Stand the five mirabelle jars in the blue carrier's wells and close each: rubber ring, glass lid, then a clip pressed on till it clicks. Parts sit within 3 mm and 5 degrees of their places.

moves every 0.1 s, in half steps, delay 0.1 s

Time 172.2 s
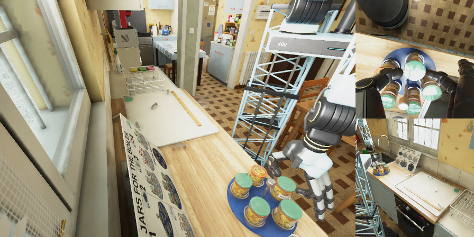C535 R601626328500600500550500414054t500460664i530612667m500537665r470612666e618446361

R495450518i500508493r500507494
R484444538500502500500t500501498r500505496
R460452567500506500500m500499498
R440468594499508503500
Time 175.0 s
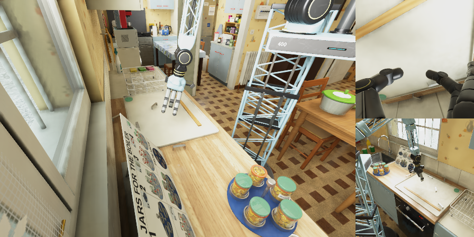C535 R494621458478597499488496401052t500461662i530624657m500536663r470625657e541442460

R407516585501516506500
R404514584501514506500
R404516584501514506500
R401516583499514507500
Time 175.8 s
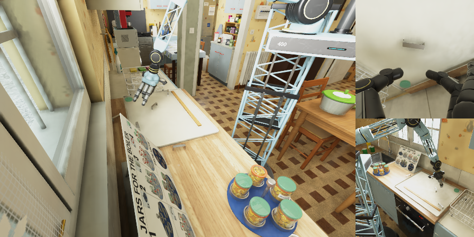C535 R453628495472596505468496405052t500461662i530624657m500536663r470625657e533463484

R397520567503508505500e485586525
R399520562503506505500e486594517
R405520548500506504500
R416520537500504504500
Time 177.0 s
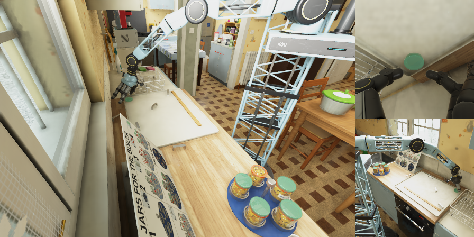C535 R414638517468594508460495408052t500461662i530624657m500536663r470625657e529505492

R502502499
R504518498
R505534497
R504536498
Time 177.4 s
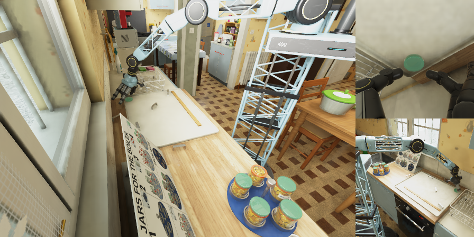C535 R415640516468595508460495408052t500461662i530624657m500536663r470625657e529506492

R502528499
R500518500
R500510500
hold
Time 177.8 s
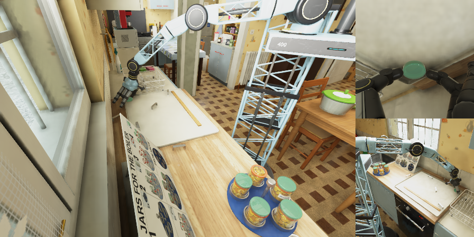C535 R415646516468594508460495408052t500461662i530624657m500536663r470625657e530513492

hold
Rt500500501m500499500
Rt500502501i500498502m500495499r500498502
Rt500503500i500495505m500494498r500495504
R502500499i500493506r500493506
Rt500503499i500492506r500494505
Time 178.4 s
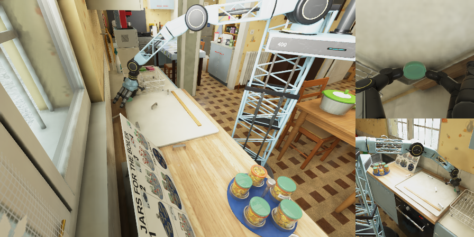C535 R415646516468594508460495408050t500461662i530622660m500535663r470621660e530513492

R500498500m500496498r500493505
R500496500t500504498i500494504
Ri500493505r500495503
R500496500m500496498r500494504
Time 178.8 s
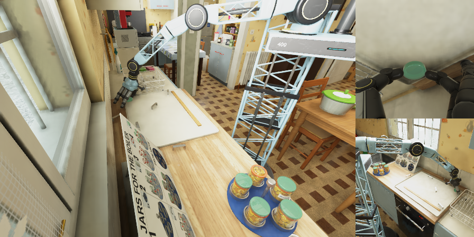C535 R415645516468594508460495408049t500462661i530613666m500534662r470614666e530513492

R500492500t500504499i500494504m500494498r500493505
R502484499t500504499i500494504r500492505
R503474501t500505498i500494504m500492497r500492504
R500468500i500494504r500494503
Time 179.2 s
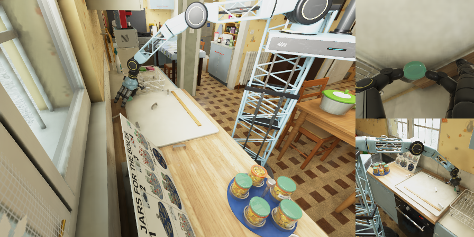C535 R415643516468594508460495408049t500463660i530606671m500535662r470606671e530511492

R500476500i500495502r500493504
Ri500497501r500494503
R500498500i500498501r500494503
Ri500495502
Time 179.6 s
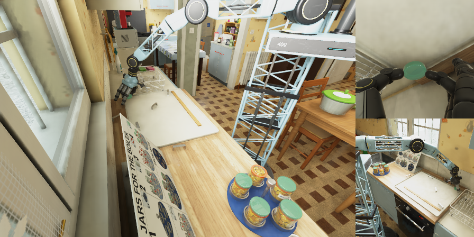C535 R415640516468594508460495408049t500463660i530600674m500535662r470597675e529506492

R502494499
R508476494
R517458484
R538458463500496500500
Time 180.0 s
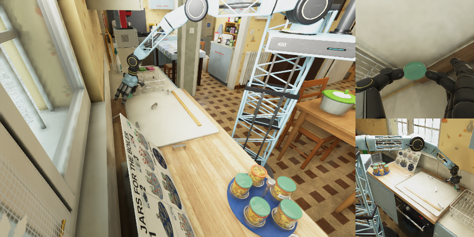C535 R416637515468594508460495408049t500463660i530595676m500535662r470595676e529503492

R558470445500492500500
R570478433499488498500
R580480421501482497500
R590482413499478498500
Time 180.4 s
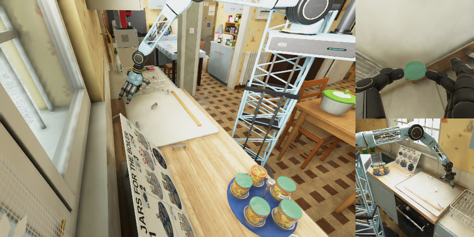C535 R428630503467594506467495406049t500463660i530595676m500535662r470595676e530483488

R594482406499474498500
R594484408499470498500
R594486408499468498500
R594488408498466496500
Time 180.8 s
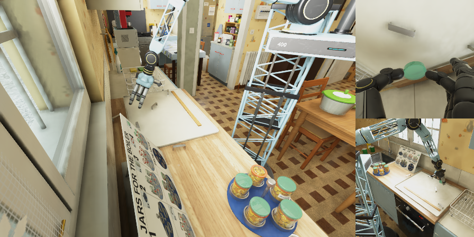C535 R448627483466594500487495401049t500463660i530595676m500535662r470595676e533465483

R594488408498462496500
R593488409497460497500
R592490407497460499500
R593490409499460498500
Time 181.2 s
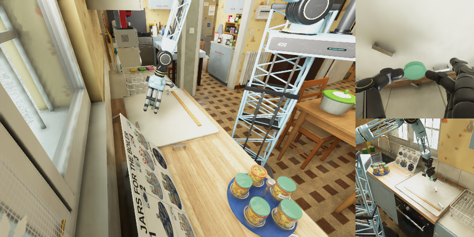C535 R467624463468594490514494401049t500463660i530595676m500535662r470595676e536454481

R594490406498458496500
R593490409498456496500
R591492410497456497500
R591492410497456497500
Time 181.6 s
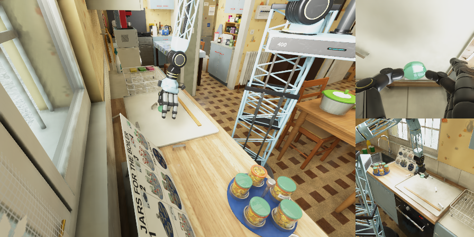C535 R487622443474595481544494410049t500463660i530595676m500535662r470595676e539447476

R592492407499456498500
R592492407499456498500e506488469
R592492407498456496500e505492472
R591492410498456496500e503494463
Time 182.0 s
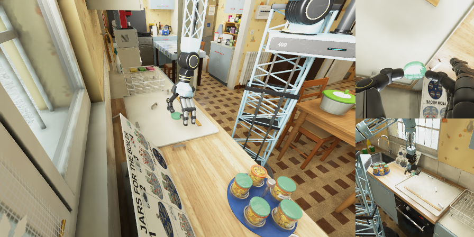C535 R507620423482595473570493429049t500463660i530595676m500535662r470595676e540444469

R591492410499456498500e505494454
R592494407499458498500e506496447
R592494407499460498500e509498439
R593494409498460496500e512496435
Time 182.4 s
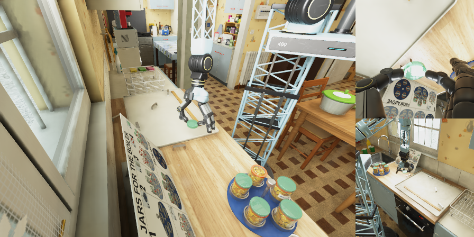C535 R526619403493595469589492455049t500463660i530595676m500535662r470595676e542442458

R593494409498462496500e516498429
R592494407499464498500e519498425
R592494407500466500500
R590496408499468498500
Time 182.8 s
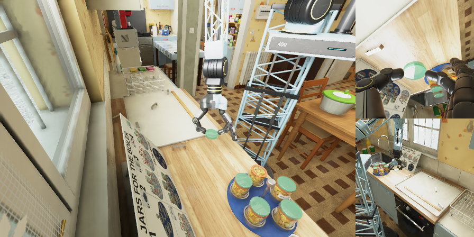C535 R546618383503595468598491482049t500463660i530595676m500535662r470595676e545441441

R592496407501470497500
R593498409501472497500
R592500407499474498500
R589502411500480500500
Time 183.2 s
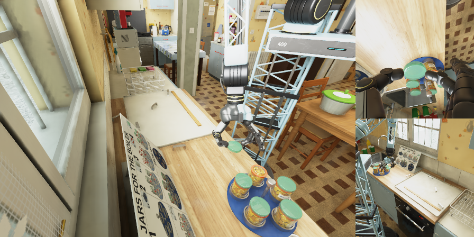C535 R566617362511595470599489503049t500463660i530595676m500535662r470595676e552441422

R580504421500486500500
R568508433500492500500
R545514455
R525516473
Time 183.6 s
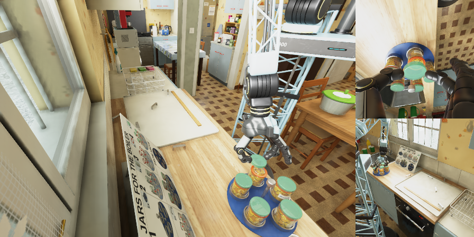C535 R582619346514595471599490513049t500463660i530595676m500535662r470595676e562442404

R512512488
R504506498
hold
hold
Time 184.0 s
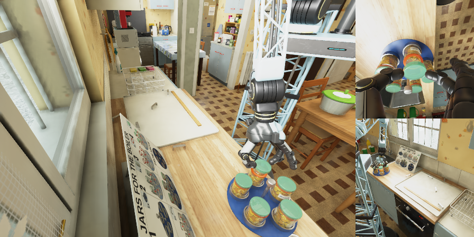C535 R584621344514595471599489512049t500463660i530595676m500535662r470595676e565445398

hold
R498512501
R497526503
R497528503
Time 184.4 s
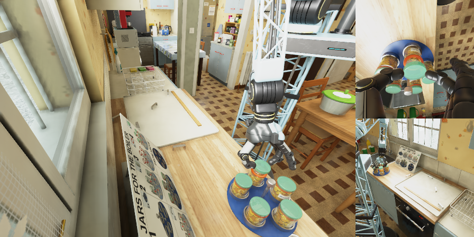C535 R584623344514595471599489512049t500463660i530595676m500535662r470595676e564445398

R498522501
R500516500
R501512502t500503499m500494497
R501504502t500501500m500498499
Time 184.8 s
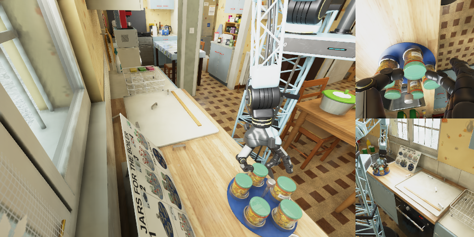C535 R583627344514595471599489513049t500463660i530595676m500535662r470595676e563450396

R501496502t500500501m500500501
Rt500499500m500501502
Rt500500501m500501503
Rt500499502m500501503
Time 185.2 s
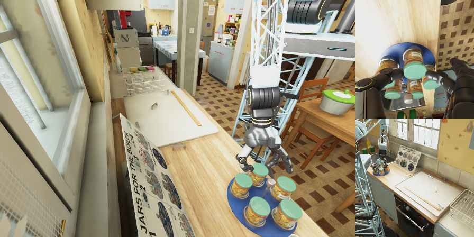C535 R583627344514595471599489512050t500462660i530595676m500536663r470595676e564450396

hold
hold
R500484500
R498468501
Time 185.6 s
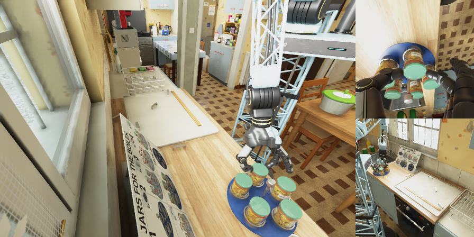C535 R584627344514595471599489512052t500461662i530595676m500537665r470595676e564450396

R490452511t500499501i500507497r500507497
R476448524t500498502i500518490m500502501r500517491
R447462547502508499500t500494507i500520488m500505507r500522486
R418484566503516501500t500493510i500518488m500506510r500519487
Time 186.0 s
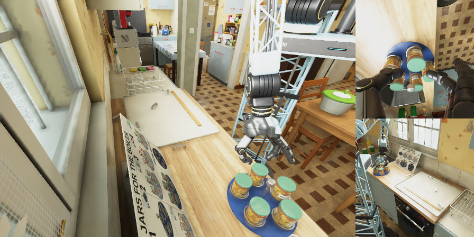C535 R580617348513595471599490512055t500460664i530606671m500538666r470606671e563442403

R404496573505520502500t500491510i500513490m500508510r500513490
R404500573507524501500i500509493m500507507r500508494
R404504573507528501500i500506495m500504503r500504496
R401506572507530501500t500500501
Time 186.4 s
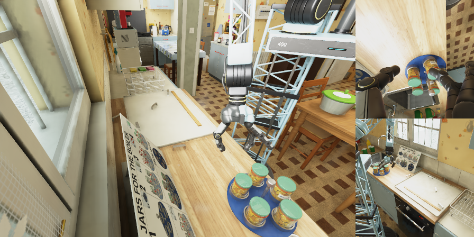C535 R560616364508596473599490495075t500450675i530622659m500548678r470623659e555439418

R400506570508532503500t500501500r500501499
R399508568510534502500t500501500
R400508566510536502500r500501499
R399508568512538501500e488506526
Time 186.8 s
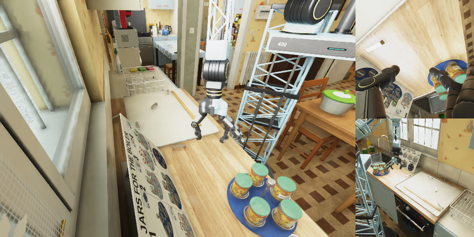C535 R538618379501597478595492471076t500449676i530624657m500548678r470624657e550440429

R398510566511538499500e488508521
R399510564511538499500e485514520
R398510565511538499500e483518521
R395510564511538499500e481522522
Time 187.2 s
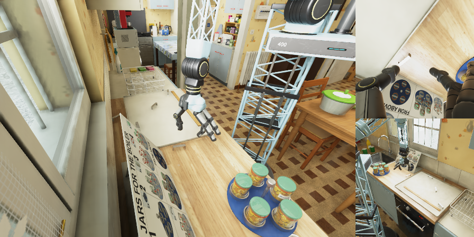C535 R517620394497599485583494444076t500450676i530624657m500548678r470624657e546442436

R395512564510538498500e479530521
R396514561508536498500e479534521
R395514559507534497500e477540522
R394514562507532497500e475546522
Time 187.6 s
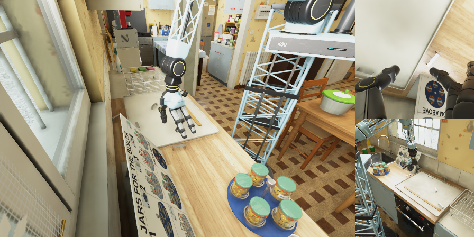C535 R494623408496600493564497424076t500450676i530624657m500548678r470625657e541448442

R392516558507530497500e473552523
R392518558507528497500
R391518555505524497500
R394520551504520498500
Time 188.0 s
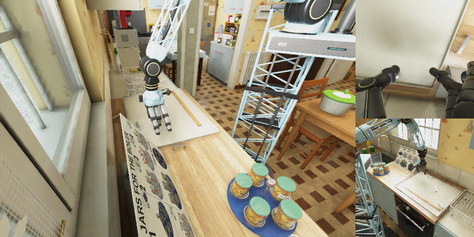C535 R471626421499600498546499411076t500450676i530624657m500548678r470625657e535460448

R402522545504512500500
R416524532503506501500
R438524519501504502500
R462522509
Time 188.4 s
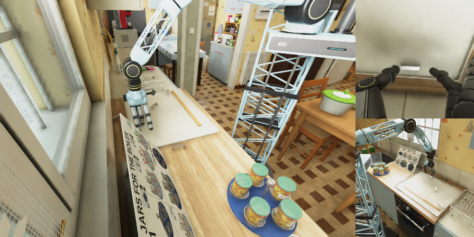C535 R452631430501600500538500408076t500450676i530624657m500548678r470625657e530477453

R483516501
R495508498
hold
hold
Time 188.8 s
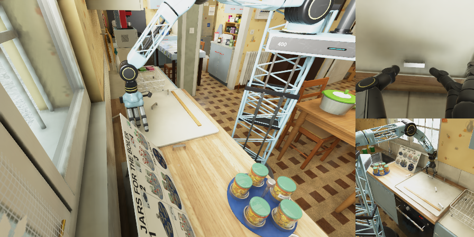C535 R448634431500600500538500407076t500450676i530624657m500548678r470625657e529484454

hold
hold
R503516501500498500500
R503530501
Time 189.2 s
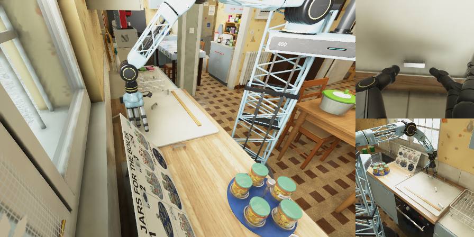C535 R448634431500600500538500407076t500450676i530624657m500548678r470625657e529484454

R503538501
R500532500
R500526500
R500518500
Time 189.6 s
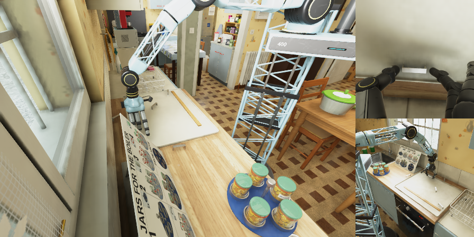C535 R449641431500600500538500408076t500450676i530624657m500548678r470625657e528490454

R500510500
hold
hold
Rt500502500m500498500
Rt500505495m500495495
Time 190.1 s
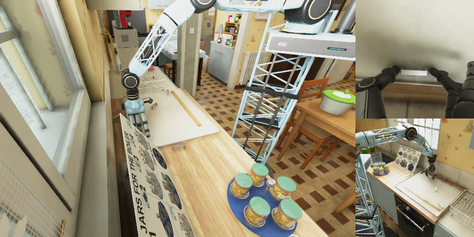C535 R449643431500600500538500408076t500450676i530624657m500548678r470625657e528492454

Rt500509490m500491490
Rt500507491m500495492
Rt500504492m500496492
Rt500502500m500497501r500499501
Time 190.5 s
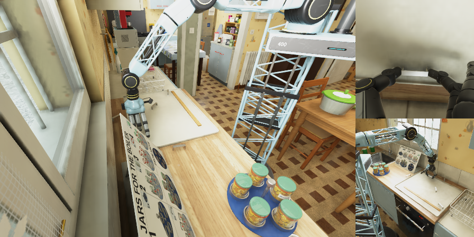C535 R449643431500600500538500408061t500457668i530624657m500542669r470625657e528492454

Rt500505502i500495504m500489501r500496504
Rt500509502i500493506m500483500r500493506
R500498500t500510500i500492506m500482496r500492506
R500490500t500512497i500492506m500483494r500492506
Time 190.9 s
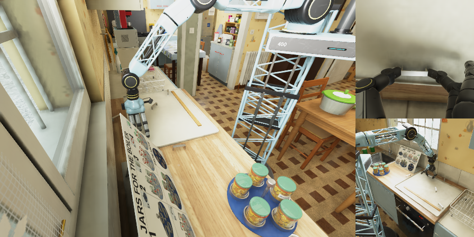C535 R449643431500600500538500408059t500457669i530619661m500539671r470620661e528492454

R500480500i500492506r500492506
R500468500i500492505r500492505
R502462499i500492505r500492505
R500474500i500492505r500492505
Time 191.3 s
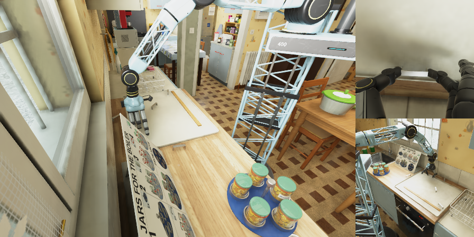C535 R448638431500600500538500408058t500458669i530609668m500539670r470610668e528489454

Ri500492505r500492505
R500500500i500492505r500492505
Ri500492504r500491504
R506496499
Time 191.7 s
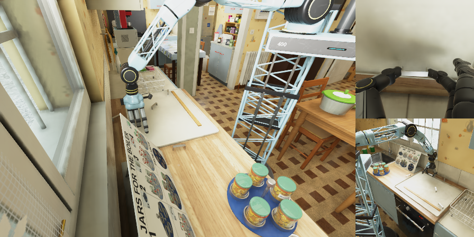C535 R448636431500600500538500408058t500458669i530600674m500539670r470601674e529486454

R524486500
R548474495i500498501r500498501
R582464482
R608462466500502500500
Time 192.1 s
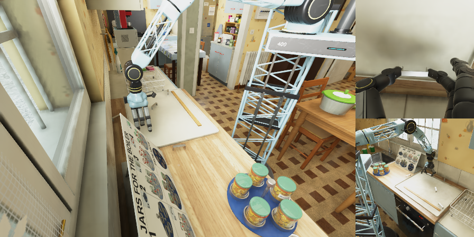C535 R455633431500600500538500408058t500458669i530596676m500539670r470595676e530479454

R618464450500504500500
R616466442501506497500
R612468438501506497500
R609470435501506497500
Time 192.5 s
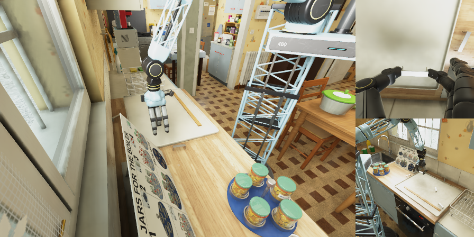C535 R480625419499600500535500406058t500458669i530595676m500539670r470594676e536459445

R609472430501506497500
R607472427501508497500
R604474424499508498500
R603474422500508500500
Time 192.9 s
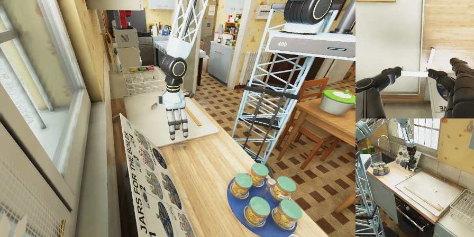C535 R502619404499600500530500405058t500458669i530595676m500539670r470594676e545446431

R600474421502508499500e564462418
R599474419501510497500e566466419
R600476417499510498500e567470425
R596478416500508500500e570472428
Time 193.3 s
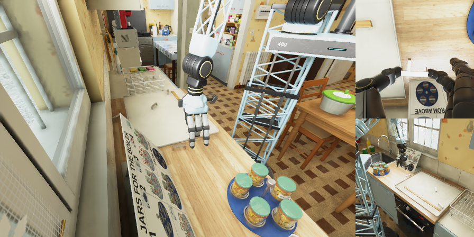C535 R524614386500600500524500403058t500458669i530595676m500539670r470594676e558438414

R597480414502508499500
R596478412501508497500
R595480410501508497500
R592482412500508500500
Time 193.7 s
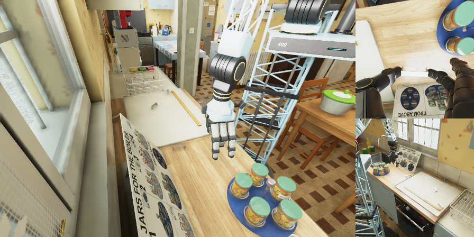C535 R544609367500600500517500402058t500458669i530595676m500539670r470594676e574432398

R590484408500508500500
R591486405500508500500
R591488405500508500500
R588490405499508498500
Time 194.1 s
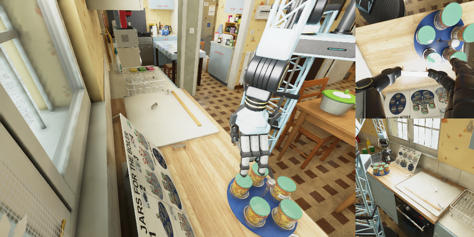C535 R564606347500600500511500401058t500458669i530595676m500539670r470594676e591430385

R586494404499506498500
R582500401500506500500
R580508397500506500500e582528445
R577518399498504501500e573540444
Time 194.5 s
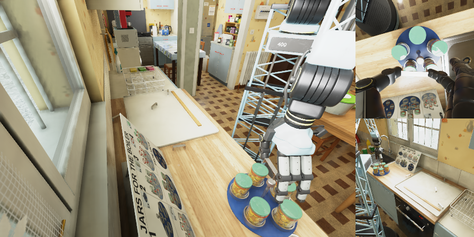C535 R582605325500600501506501400058t500458669i530595676m500539670r470594676e608432373

R556540415498502501500
R534556436
R513556466
R502544486
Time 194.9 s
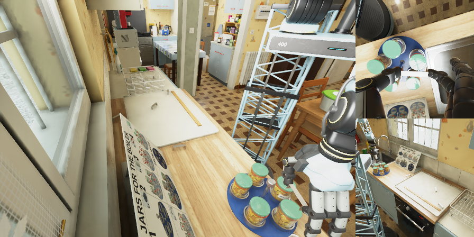C535 R592614309500600501504501400058t500458669i530595676m500539670r470594676e619443362

R499526498
hold
R498502501
hold
